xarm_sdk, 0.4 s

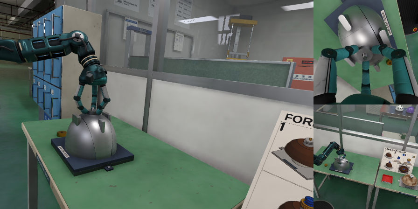R 561 22 165, 0 -1 -100, -80 60 -1, 36, tips 0 -28 151, 21 12 151, -24 14 152. Base. Camera 559 -705 334, 31 93 -18, 95 -30 11
arm.set_servo_cartesian([560.6, 22.2, 164.6, -179.5, -0.3, -127.2])
arm.set_gripper_position(209)
arm.move_thumb(0.0, -27.8, 151.4)
arm.move_index(20.7, 12.0, 151.2)
arm.move_middle(-23.9, 13.8, 152.4)
base.move(0.0, 0.0, 0.0)

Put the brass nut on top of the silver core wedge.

arm.set_servo_cartesian([555.0, 33.5, 193.4, -172.0, 7.2, -125.9])
arm.set_gripper_position(285)
arm.move_thumb(0.0, -33.3, 151.8)
arm.move_index(27.7, 15.9, 151.7)
arm.move_middle(-28.4, 16.3, 151.8)
